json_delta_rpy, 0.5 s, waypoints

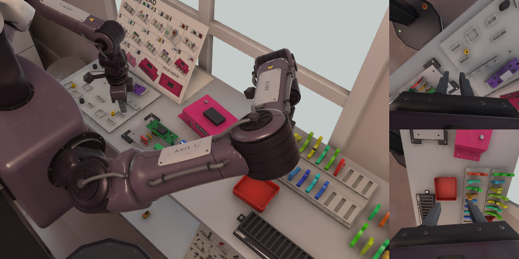R 524 -310 204, 0 1 -100, 99 13 0, 60. L 402 189 87, 1 0 -100, 66 75 1, 24. Base. Camera -73 -594 1038, 46 44 -77, 69 -73 0

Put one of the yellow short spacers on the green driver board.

{"right": {"position": {"x": -0.4, "y": 0.7, "z": -0.3}, "rotation": {"roll": -0.1, "pitch": 0.0, "yaw": 0.0}}, "left": {"position": {"x": -14.6, "y": 58.0, "z": -41.0}, "rotation": {"roll": 0.0, "pitch": 0.3, "yaw": 18.9}}, "base": {"forward": -0.1, "left": 0.1, "turn_left": 0.0}}
